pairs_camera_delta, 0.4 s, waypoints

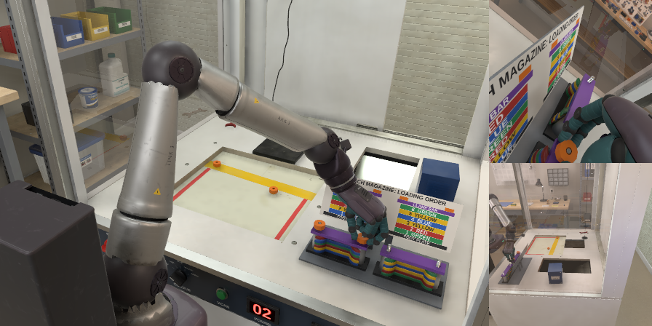R 265 163 955, -1 87 49, 89 23 -39, 17, tips 10 31 123, 25 62 125, 7 65 125, -10 41 59, -21 40 54. Base. Camera 693, 1 -87 -49

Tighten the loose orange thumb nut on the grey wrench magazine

position x=+0 y=+1 z=-2 rotation rx=-0.3 ry=+25.4 rz=+14.1 grip=-15 thumb thumb_x=+11 thumb_y=+14 thumb_z=-4 index index_x=-3 index_y=-7 index_z=-2 middle middle_x=-1 middle_y=-7 middle_z=-2 ring ring_x=+0 ring_y=+1 ring_z=-3 little little_x=+0 little_y=+1 little_z=-2 | base forward=+0 left=+0 turn_left=+0.0
